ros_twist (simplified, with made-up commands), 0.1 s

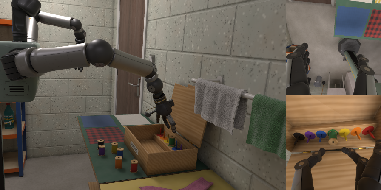R 742 -297 137, 43 0 -90, 0 100 0, 44, tips 0 -31 145, 23 102 129, 0 30 146, -23 103 129. L 375 422 342, 0 0 -100, 0 -100 0, 126, tips 0 76 145, 23 -74 147, 0 -74 147, -23 -74 147. Base. Camera 205 -1332 527, 34 92 -20, 94 -33 6

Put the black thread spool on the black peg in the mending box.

right_twist: {linear: {x: -0.146, y: 0.052, z: 0.028}, angular: {x: 0.00, y: 0.00, z: 0.00}}
right_gripper: {position: 0.044}
right_thumb: {thumb_x: 0.000, thumb_y: 0.000, thumb_z: 0.000}
right_index: {index_x: 0.000, index_y: 0.000, index_z: 0.000}
right_middle: {middle_x: 0.000, middle_y: 0.000, middle_z: 0.000}
right_ring: {ring_x: 0.000, ring_y: 0.000, ring_z: 0.000}
left_twist: {linear: {x: 0.000, y: 0.000, z: 0.000}, angular: {x: 0.00, y: 0.00, z: 0.00}}
left_gripper: {position: 0.126}
left_thumb: {thumb_x: 0.000, thumb_y: 0.000, thumb_z: 0.000}
left_index: {index_x: 0.000, index_y: 0.000, index_z: 0.000}
left_middle: {middle_x: 0.000, middle_y: 0.000, middle_z: 0.000}
left_ring: {ring_x: 0.000, ring_y: 0.000, ring_z: 0.000}
cmd_vel: {linear: {x: 0.000, y: 0.000}, angular: {z: 0.00}}
